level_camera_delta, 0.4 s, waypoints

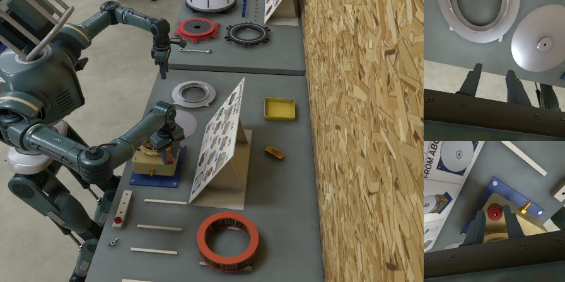R -162 1082 1067, 0 100 0, -78 0 -63, 32. L -211 1036 1526, 0 100 0, -11 0 -99, 43. Base. Camera 2019, -1 68 73, 100 1 0

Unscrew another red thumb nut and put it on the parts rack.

R500502500500597500500 L499501500500500500500 B500500500
